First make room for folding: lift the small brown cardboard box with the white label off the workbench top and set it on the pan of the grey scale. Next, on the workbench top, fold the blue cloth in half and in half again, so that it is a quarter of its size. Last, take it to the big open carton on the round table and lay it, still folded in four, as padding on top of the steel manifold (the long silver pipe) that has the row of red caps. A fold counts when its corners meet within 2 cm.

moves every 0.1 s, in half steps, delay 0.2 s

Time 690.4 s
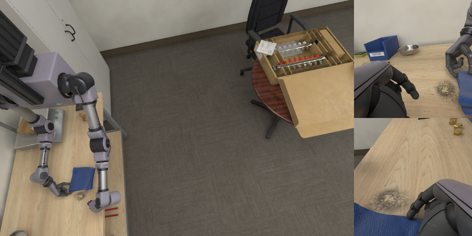C563 R282844291561575524503528404018t515523624i522569625m505543574r489540566l473537560e256775379 L339828271457587526577520560024t515481625i523426626m505457575r489460566l473463560e368753340

Rt500511498i499491498m500500497r500500497l500500497
Rt500508499i500494499m500500497
Rt500504500i500498500m500500497r500500497l500500498
Rm500500497r500500497l500500498
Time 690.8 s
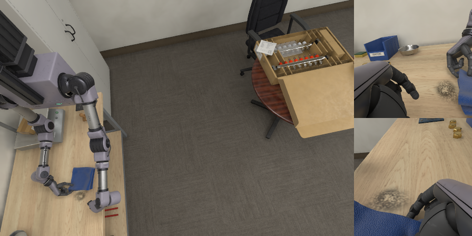C563 R282845291561576522503525403009t516529623i522563624m505544572r489540564l473538557e255775381 L339828271457587526577520560024t515481625i523426626m505457575r489460566l473463560e368753340

R501500497t499505499i500497499m500500497l500500498
R501500497504500500500t499509498i499493498m500500497r500500497l500500498
R502500499507500501500m500500497l500501498
R501500502507500501500t500508498i500495499m500500497r500501497l500501498
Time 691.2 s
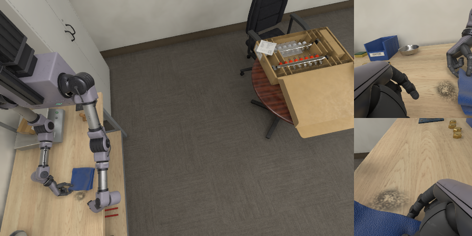C563 R282845291562576522503526403007t516530623i522561624m505544568r489540561l473537555e255775381 L339828271457587526577520560024t515481625i523426626m505457575r489460566l473463560e368753340

R501500506i500496499m500500497l500501498
R499500507503500501500t500506498m500501498l500501498
R499498507t500506499i500495499m500501498r500501499
R501498506497500499500l500501499
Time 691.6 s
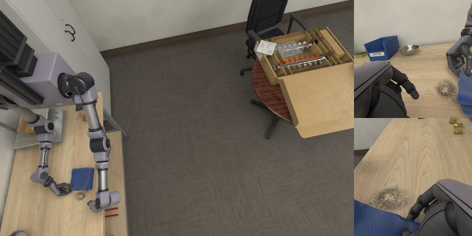C563 R282844292561575525503530405001t516535623i521558623m505544564r488541557l473539552e255775379 L339828271457587526577520560024t515481625i523426626m505457575r489460566l473463560e368753340

R500498509r500501499l500501499
R500498509495500498500t500507498i499494498r500501499
R499498507r500501499
hold
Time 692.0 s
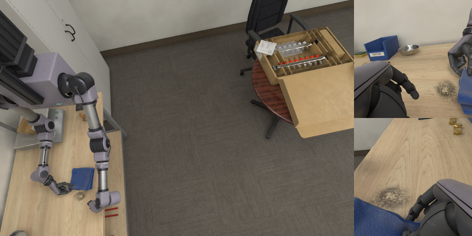C563 R282844293562575524503529404000t516536623i521558624m505545563r488542556l472540551e255775381 L339828271457587526577520560024t515481625i523426626m505457575r489460566l473463560e368753340

hold
hold
R501490502
R501480506
R503474510
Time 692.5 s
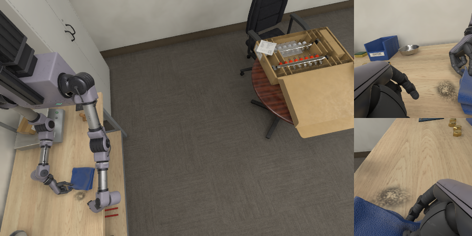C563 R282844294562575523503527404000t516536623i521557624m505545563r488543556l472540551e255775383 L339828271457587526577520560024t515481625i523426626m505457575r489460566l473463560e368753340

R505474513
R506472515
R505472518
R502482512
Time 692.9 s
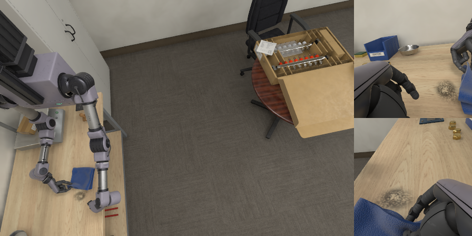C563 R283839295562575523503527404000t515536623i521557624m505545563r488543556l472540551e256775386 L339828271457587526577520560024t515481625i523426626m505457575r489460566l473463560e368753340

hold
hold
hold
R502486512496500500500
